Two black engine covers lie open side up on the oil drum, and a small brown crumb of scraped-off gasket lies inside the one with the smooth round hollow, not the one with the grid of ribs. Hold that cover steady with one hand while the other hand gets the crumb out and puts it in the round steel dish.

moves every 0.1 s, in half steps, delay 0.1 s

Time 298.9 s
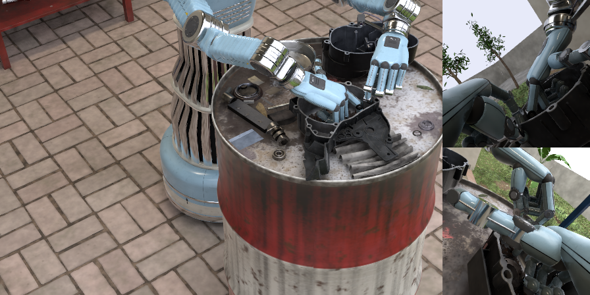C541 R547779589492599512598510485053t623539541i525651627m505564588r490558580l480560572e474748645 L572767592483595474526529592000t519423626i524406625m507432582r491437572l479439563e568754705

R497500503
R498498504500498500500
R498498504500498500500
R498498504500496500500
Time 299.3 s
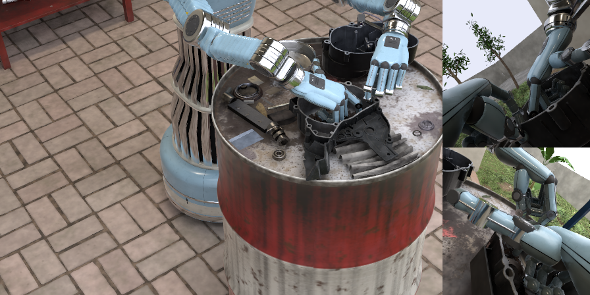C541 R547779590492599512599510487053t623539541i525651627m505564588r490558580l480560572e474748645 L572767592483595474526529592000t519423626i524406625m507432582r491437572l479439563e568754705

hold
R498500504500496500500
R498498504
R499498501
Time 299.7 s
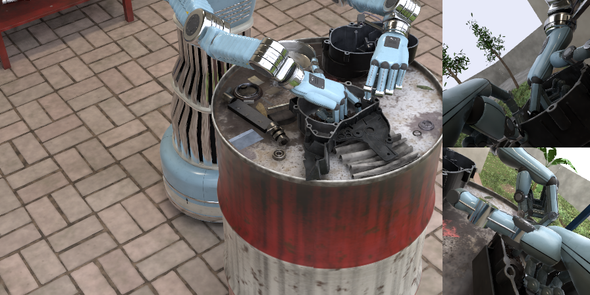C541 R547779590492599512599509490053t623539541i525651627m505564588r490558580l480560572e474748645 L572767592483595474526529592000t519423626i524406625m507432582r491437572l479439563e568754705

R500498497
R500498497500502500500
R499496499500504500500
R496492498500508503500
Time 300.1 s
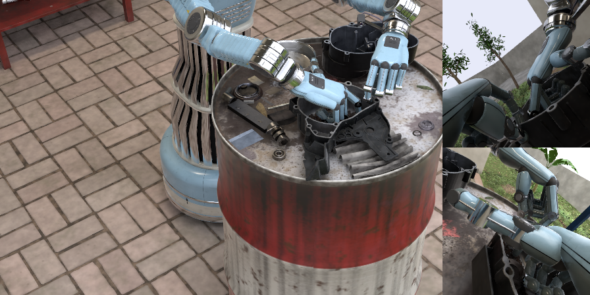C541 R547778590492599512599510489053t623539541i525651627m505564588r490558580l480560572e474747645 L572767592483595474526529592000t519423626i524406625m507432582r491437572l479439563e568754705

R499486501500512506500
R500486503500512506500
R497490503500512506500
R497492503501514504500
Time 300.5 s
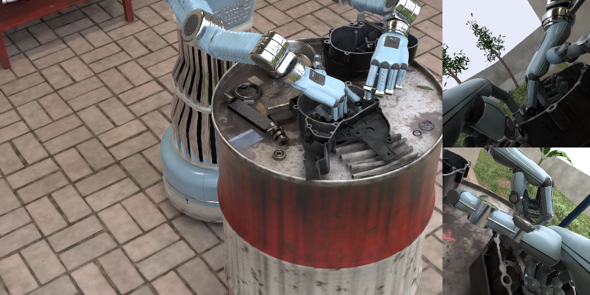C541 R546776590489599513597513481053t623539541i525651627m505564588r490558580l480560572e472749644 L572767592483595474526529592000t519423626i524406625m507432582r491437572l479439563e568754705

R497494503501514504500
R497496503501514504500e483504496
R496496504500514503500
R496496504500512503500
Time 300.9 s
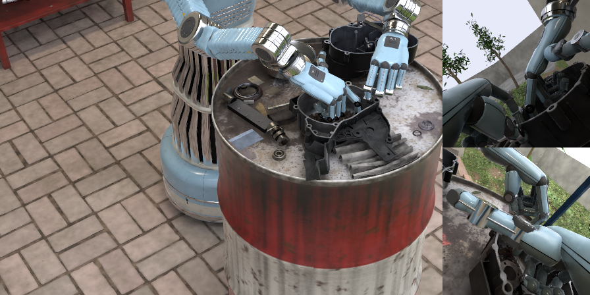C541 R545775590487598515594517469053t623539541i525651627m505564588r490558580l480560572e469750643 L572767592483595475526529592000t519423626i524406625m507432582r491437572l479439563e568754705

R497496503501510504500
R500496503500506503500
hold
hold
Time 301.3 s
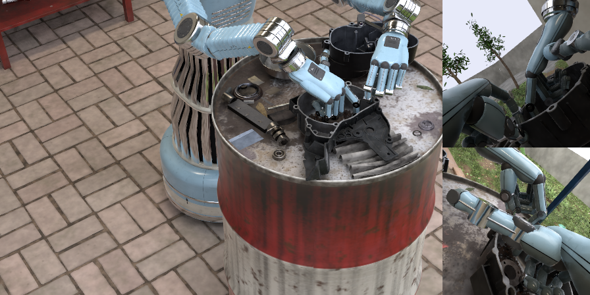C541 R545775591486598515592519465053t623539541i525651627m505564588r490558580l480560572e468750643 L572767592483595474526529592000t519423626i524406625m507432582r491437572l479439563e568754705

R501500504503508497500
R504502510507514493500
R506504513508518490500
R506504513506518492500
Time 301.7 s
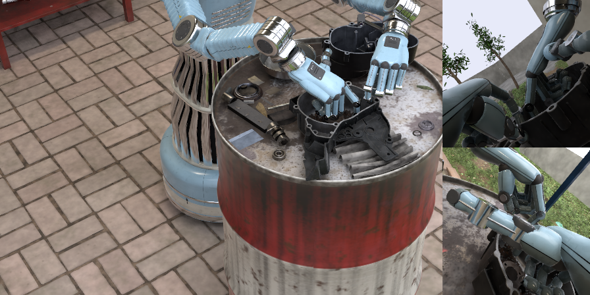C541 R546775592490598519589517459053t623539541i525651627m505564588r490558580l480560572e465754643 L572767592483595474526529592000t519423626i524406625m507432582r491437572l479439563e568754705

R506504513506518492500
R506504513508518490500
R506506513509518492500
R506506513507518493500
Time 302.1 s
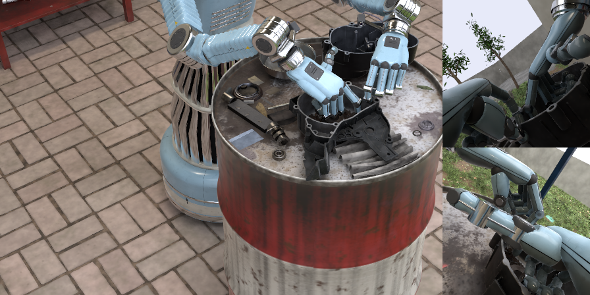C541 R548776595500597525584514447053t623539541i525651627m505564588r490558580l480560572e462759643 L571767592483595474526529592000t519423626i524406625m507432582r491437572l479439563e568754705

R509504513506518492500
R511504515505518493500
R513502515505518493500
R513502515503518494500
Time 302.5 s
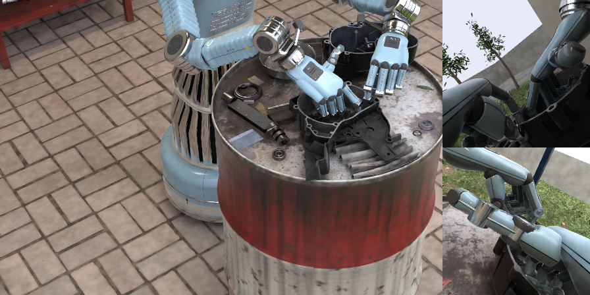C541 R551777598509595528576512436053t623539541i525651627m505564588r490558580l480560572e460763644 L571767592483595474526529592000t519423626i524406625m507432582r491437572l479439563e568754705

R512502513503518497500
R512502511501514499500
R511502503501508499500
R509504498
